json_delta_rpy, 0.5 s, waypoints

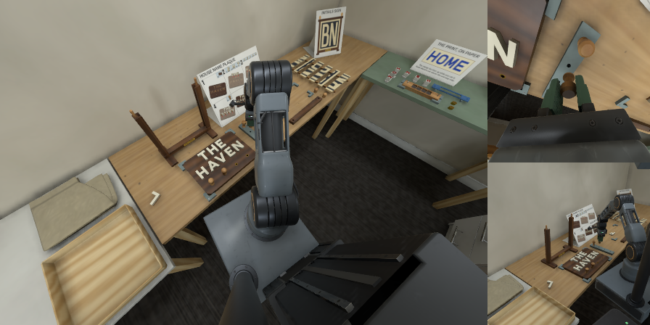R 514 -226 848, 0 0 -100, 80 -61 0, 24. Base. Head -31 60. Camera -3 132 1497, 43 -26 -87, -52 -86 0

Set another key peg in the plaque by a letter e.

{"arm": {"position": {"x": -13.4, "y": 17.8, "z": 61.2}, "rotation": {"roll": -13.3, "pitch": -12.8, "yaw": 21.8}, "grip": 0.00}, "base": {"forward": -0.2, "left": 0.0, "turn_left": 0.0}}
